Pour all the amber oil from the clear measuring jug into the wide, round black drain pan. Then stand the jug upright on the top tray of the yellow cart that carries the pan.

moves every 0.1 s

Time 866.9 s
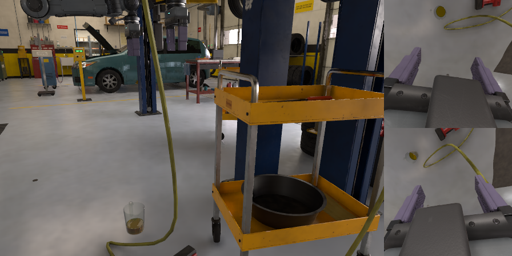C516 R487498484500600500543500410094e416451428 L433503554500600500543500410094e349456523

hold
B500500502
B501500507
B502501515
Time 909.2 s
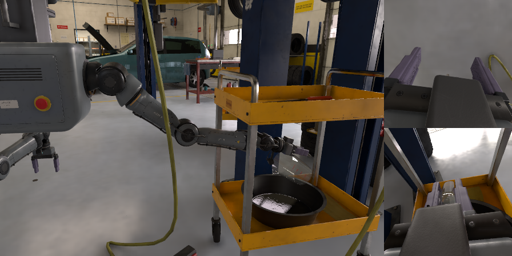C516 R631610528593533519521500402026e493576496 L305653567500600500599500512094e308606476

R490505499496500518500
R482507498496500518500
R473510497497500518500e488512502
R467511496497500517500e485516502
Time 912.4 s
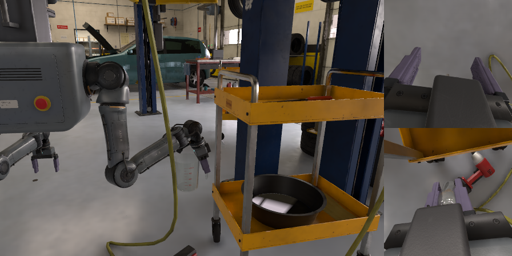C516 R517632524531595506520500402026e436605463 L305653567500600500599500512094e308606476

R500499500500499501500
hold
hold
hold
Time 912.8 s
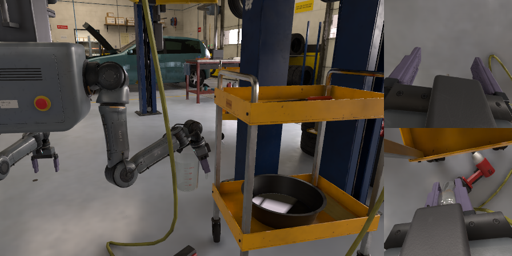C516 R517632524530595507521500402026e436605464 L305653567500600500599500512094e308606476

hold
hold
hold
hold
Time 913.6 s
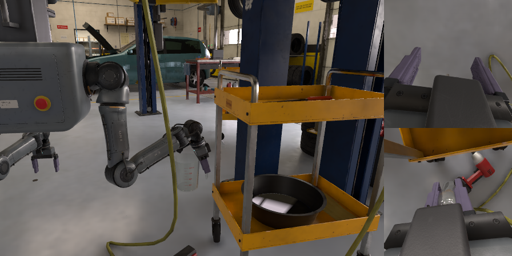C516 R517632524530595507521500402026e436605464 L305653567500600500599500512094e308606476

hold
hold
hold
hold
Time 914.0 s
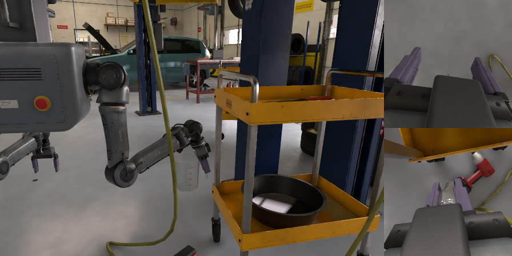C516 R517632524530595507521500402026e436605464 L305653567500600500599500512094e308606476

hold
hold
hold
hold
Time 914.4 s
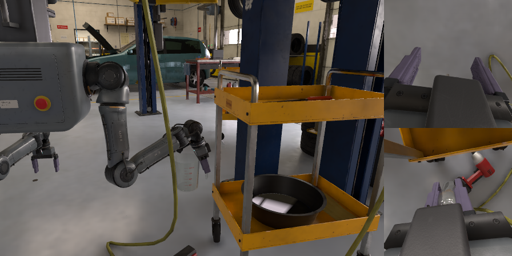C516 R517632524530595507521500402026e436605464 L305653567500600500599500512094e308606476

hold
hold
hold
R500498500 L500498500
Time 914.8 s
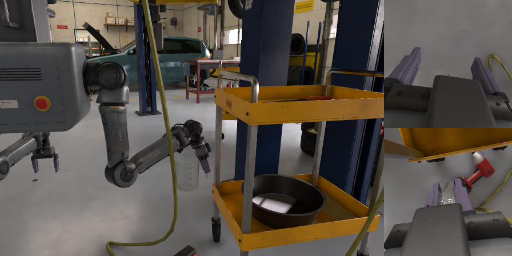C516 R517632524530595507521500402026e436605464 L305653567500600500599500512094e308606476

R500494500e501495499 L500495500e500495500
R500490500e501489499 L500490500e500489500
R500485500e500484500 L501486500e500485500
R500481500e500482501 L501482500e500482500
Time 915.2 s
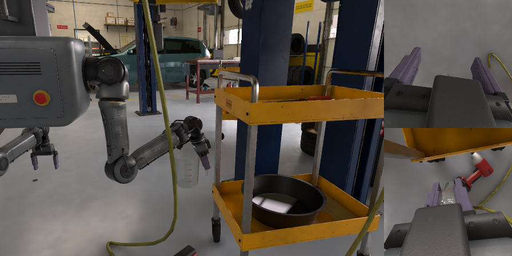C516 R517626524530595507521500402026e436601464 L305648567500600500599500512094e308602476

R500477500e501480500 L500478500e500480500
R500474500e502479500 L500474500e500479501
R500475500e502479500 L500475501e500479501
R500479500e500480501 L500479501e500479501
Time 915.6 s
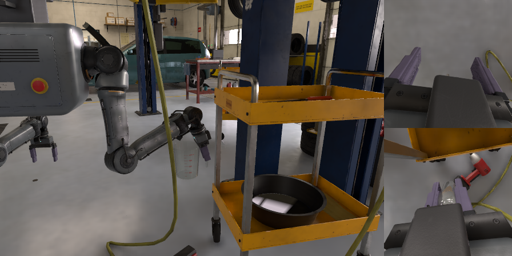C516 R517615524530595507521500402026e437592464 L305637567500600500599500512094e307593477

R500480501e500480501 L500481500e500480500
R500480500e500480500 L500480500e500480500
R500479500e500480500 L500479500e500480500
R500480500e500480501 L500480500e500480500
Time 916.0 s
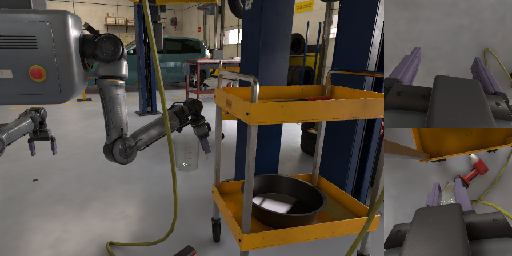C516 R517606524530595507521500402026e437583464 L305628567500600500599500512094e307584477

R500479500e500480500 L500480500e500480500
R500480500e500480500 L500481500e500480500
R500480500e500480500 L500480500e500480500
R500480500e500480501 L501480500e500480500
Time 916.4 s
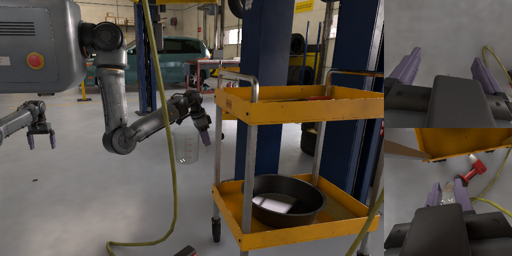C516 R517597524530595507521500402026e437574464 L305619567500600500599500512094e308575477

R500479500e500480501 L501480500e500480500
R500480500e500480501 L500481500e500480500
R500480500e500480500 L500481500e500480500
R500480500e500480500 L500480500e500480500
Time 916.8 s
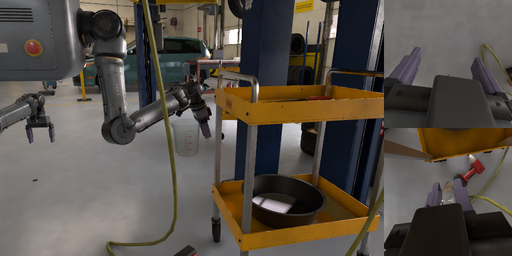C516 R517589524530595507521500402026e437565464 L305610567500600500599500512094e308566477

R500480500e500480500 L500480500e500480500
R500480500e500480501 L500481500e500480500
R500480500e500480501 L500481500e500480500
R500479500e500480501 L500479500e500480500
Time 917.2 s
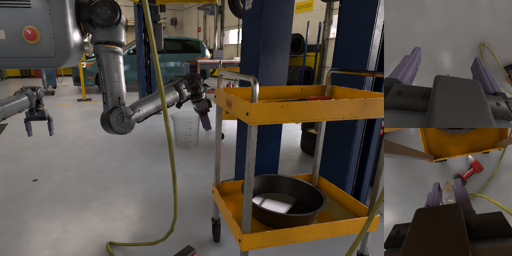C516 R517580524530595507521500402026e436556464 L305601567500600500599500512094e308557477

R500479500e500480500 L500479500e500480500
R500479500e500480500 L500480500e500480500
R500481500e500480500 L500482500e500480500
R500485500e498480501 L500485500e500480500
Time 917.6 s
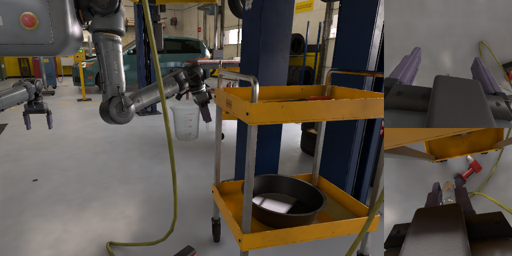C516 R517572524530595507521500402026e436547464 L305594567500600500599500512094e308548477

R500490500e498484501 L500490500e500484500
R500494500e499492501 L500495500e500492500
Re500499500
R500499500
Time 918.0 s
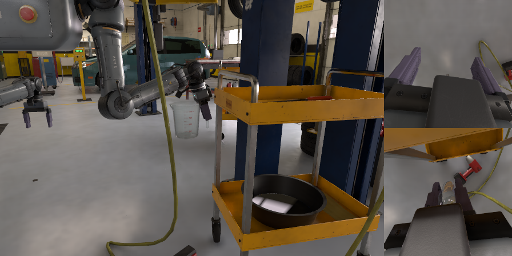C516 R517569524530595507521500402026e436543464 L305591567500600500599500512094e308544476

hold
hold
hold
hold
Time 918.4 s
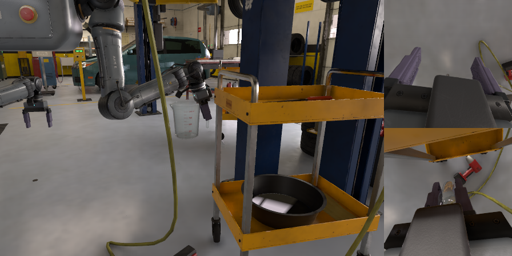C516 R517569524530595507521500402026e436543464 L305591567500600500599500512094e308544476

R500497500 L500497500
R500493500e500494500 L500493500e500494500
R500488500e499488500 L501489500e500488500
R500484500e499483500 L501485501e500483500
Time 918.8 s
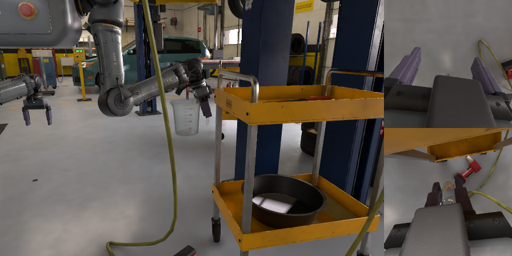C516 R517565524530595507521500402026e436540464 L305587567500600500599500512094e308541476

R500481500e500481500 L500481500e500481500
R500476500e501480500 L500476500e500480500
R500474500e502480500 L500475500e500480500
R500475500e502480500 L500476500e500480501
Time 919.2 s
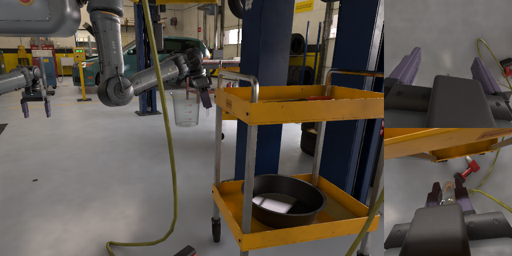C516 R517555524530595507521500402026e436531464 L305577567500600500599500512094e308532477

R500479500e501480500 L500479500e500480500
R500480500e500480500 L500480500e500480500
R500479500e500480501 L500480500e500480500
R500480501e500480501 L500481500e500480500
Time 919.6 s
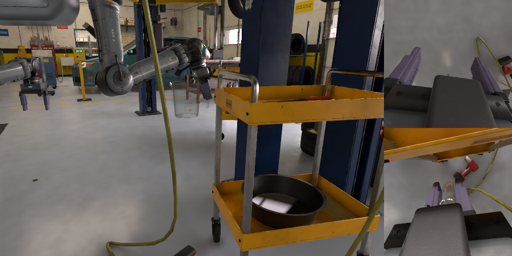C516 R517546524530595507521500402026e437522464 L305567567500600500599500512094e307523477

R500480501e500480501 L500480501e500480500
R500480500e500480500 L500480500e500480500
R500479500e500480500 L500480500e500480500
R500480500e500480500 L501481500e500480500
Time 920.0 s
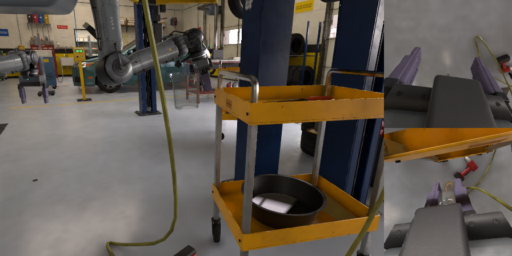C516 R517537524530595507521500402026e437513464 L305559567500600500599500512094e308514477

R500479500e500480500 L501480500e500480500
R500480500e499480500 L500480500e500480500
R500479500e500480500 L500480500e500480500
R500479500e500480500 L500479500e500480500
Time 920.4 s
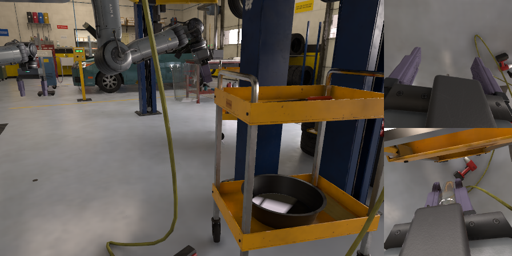C516 R517528524530595507521500402026e437504464 L305550567500600500599500512094e308505477

R500479500e500480500 L500479500e500480500
R500480500e500480500 L500480500e500480500
R500481500e499480500 L500481500e500480500
R500480500e499480501 L500481500e500480500
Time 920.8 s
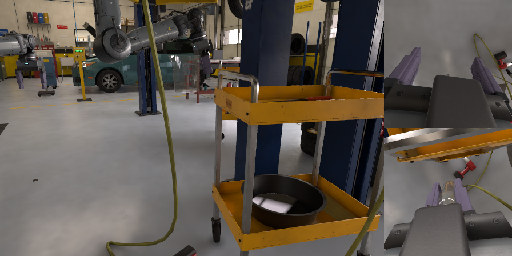C516 R517520524530595507521500402026e437495464 L305542567500600500599500512094e308496477

R500479500e500480501 L500480500e500480500
R500479500e500480500 L500480500e500480500
R500480500e500480500 L500480500e500480500
R500482500e499480500 L500482500e500480500
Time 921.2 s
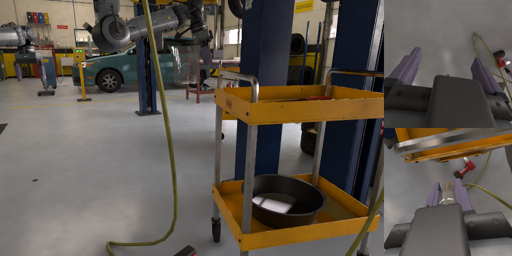C516 R517510524530595507521500402026e437486464 L305532567500600500599500512094e307487477

R500485500e498480500 L500486500e500480500
R500490500e498485500 L500490500e500485500
R500495500e499494501 L500495500
Re500499500
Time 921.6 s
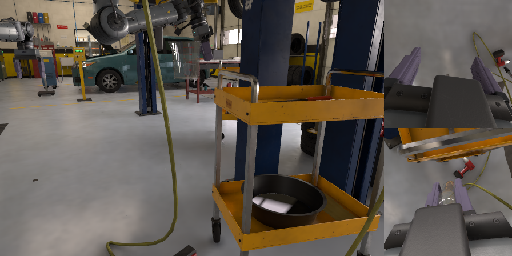C516 R517507524530595507521500402026e436480464 L305529567500600500599500512094e308481476

hold
R500498500
hold
hold
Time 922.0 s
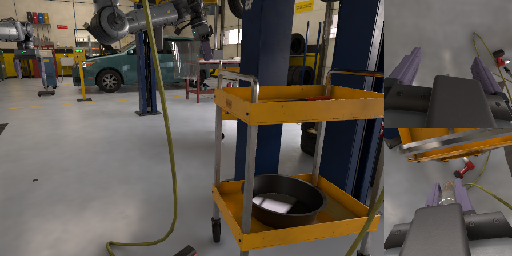C516 R517507524530595507521500402026e436480464 L305528567500600500599500512094e308481476

hold
hold
hold
hold
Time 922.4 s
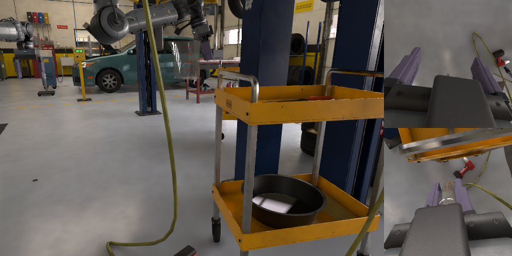C516 R517507524530595507521500402026e436480464 L305528567500600500599500512094e307481476

hold
R500492500500503500500
R502482500499506500500
R509470502499510501500e529497500
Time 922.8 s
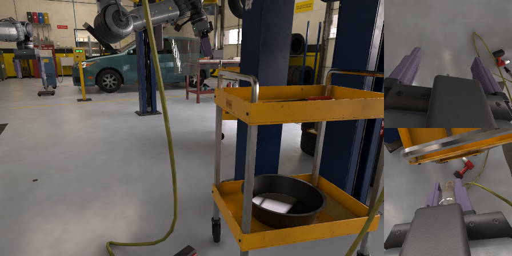C516 R518502524531595504515499401026e440479462 L305528567500600500599500512094e307481476

R518462505500514501500e539495509
R530465510500516501500e547492516
R541475511500516500500e549489522
R548485511500517500500 L501500500
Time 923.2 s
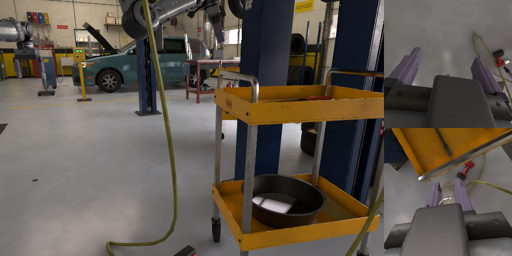C516 R533489528530595497490500400026e459476468 L305528567500600500599500512094e308481476

R550493510500517500500
R551497507500517500500
R551499504500516500500
R552500501501516500500
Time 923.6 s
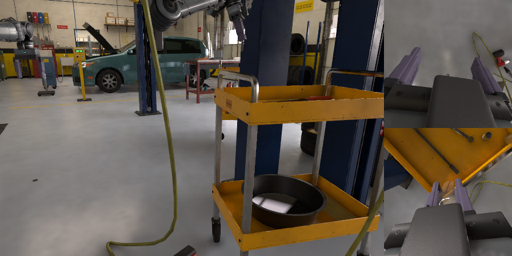C516 R556488530528595488465499406026e476468479 L305528567500600500599500512094e308481476

R551503499501517500500
R546513498500517499500
R538526497500516499500
R523539497500516500500
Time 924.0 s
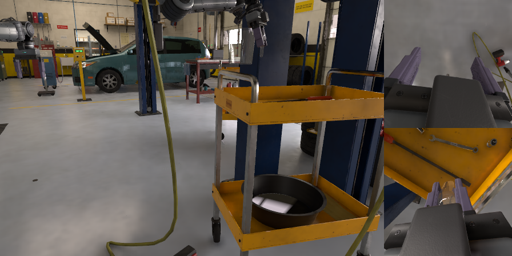C516 R575496529524595481441499419026e487459490 L305528567500600500599500512094e308481476

R510548498500515500500
R502549499500510499500
R499545500501504500500
R498540501501501500500
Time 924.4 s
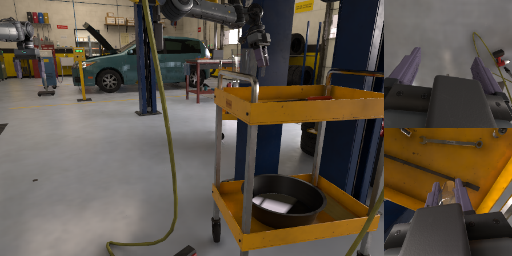C516 R576516528522595478431499428026e486458497 L305528567500600500599500512094e307481476

R499536501
R499532501
R499528501
R499525501
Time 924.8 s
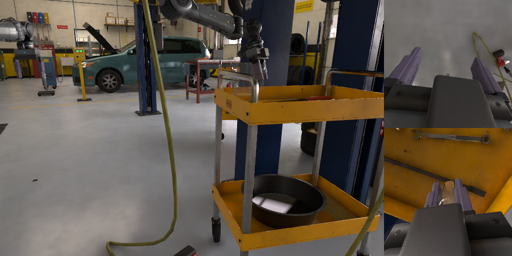C516 R576528528522595478431500428026e485458501 L305528567500600500599500512094e307481476

R500522501
R500518501
R500514500
R500510500
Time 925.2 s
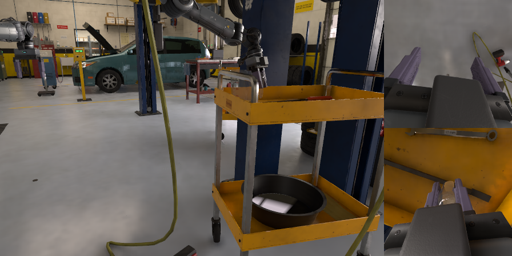C516 R576537528522595478431500428026e487455505 L305528567500600500599500512094e308481476

R500505500
R500501501
hold
hold
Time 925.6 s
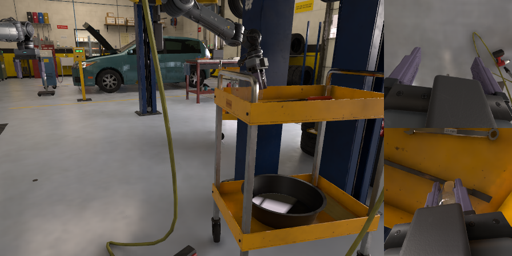C516 R576538529522595479431500428026e487454505 L305528567500600500599500512094e308481476

hold
hold
R500501500500500500525
R500500500500500500530
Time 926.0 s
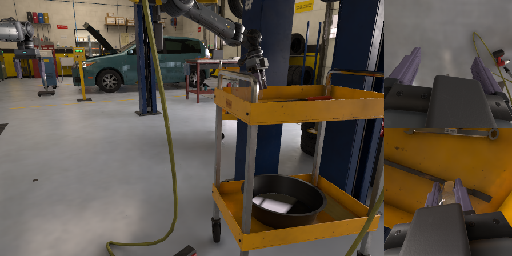C516 R576538529522595479431500428026e487454505 L305528567500600500599500512094e308481476

R499496501
R498489502500500499538
R496478505
R492470506499500500530
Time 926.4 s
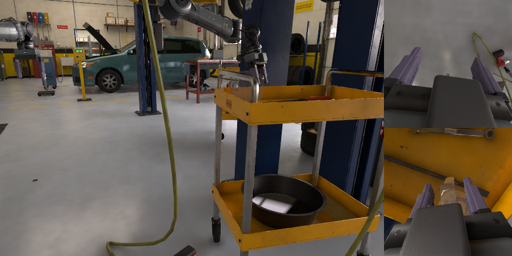C516 R575533530523595479431501428056e485458503 L305528567500600500599500512094e308481476

R491462508
R490457510500500501509
R490455510
R490456510500500500507
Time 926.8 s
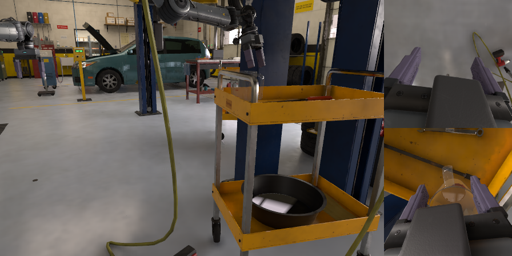C516 R570512534523595479431500427086e483461498 L305528567500600500599500512094e308481476

R491459509
R492465507499501501508
R494475505
R497485503500500500500
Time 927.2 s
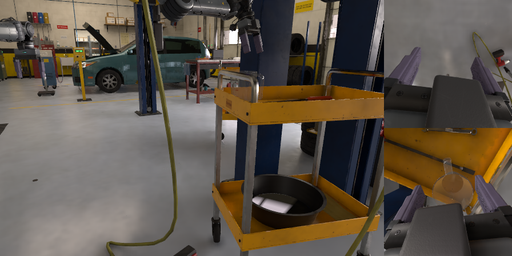C516 R567499537522595479431500428094e486459494 L305528567500600500599500512094e308481476

R499494501
hold
R500500500
hold
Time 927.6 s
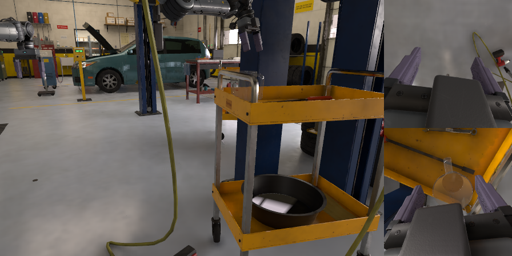C516 R566498538523595479431500427094e487459494 L305528567500600500599500512094e308481476

hold
hold
hold
hold
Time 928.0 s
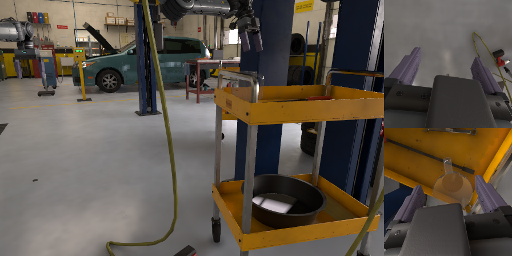C516 R566498537523595479431500428094e487458494 L305528567500600500599500512094e308481476

hold
hold
hold
hold
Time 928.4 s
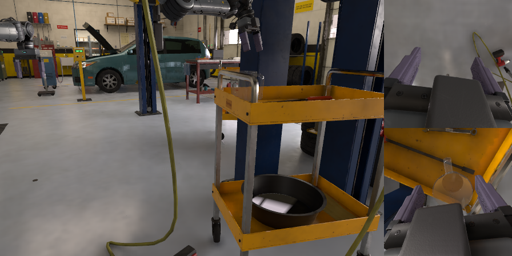C516 R566498537523595479431500428094e487458494 L305528567500600500599500512094e308481476

hold
hold
hold
hold
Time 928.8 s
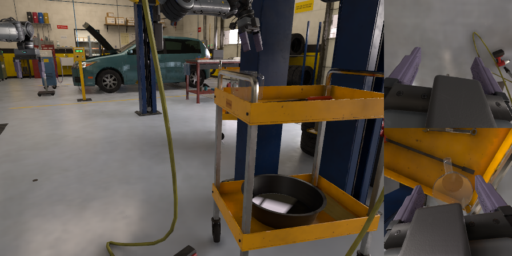C516 R566498537523595479431500428094e487458494 L305528567500600500599500512094e308481476

done
